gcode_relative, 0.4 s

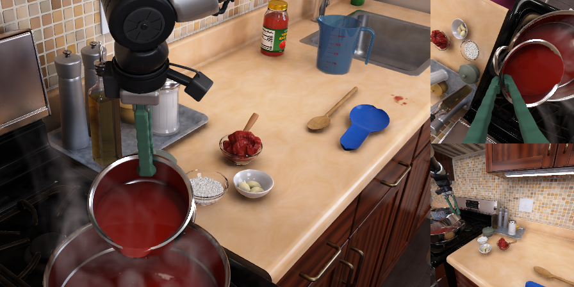R 528 429 1120, 16 -21 -96, -59 76 -27, 4. Camera 73 902 1559, 49 -69 -53, -79 -60 5

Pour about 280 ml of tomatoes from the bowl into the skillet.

G91 G1 X0.0 Y0.0 Z0.0 A0.0 B0.0 C0.0 S0.0
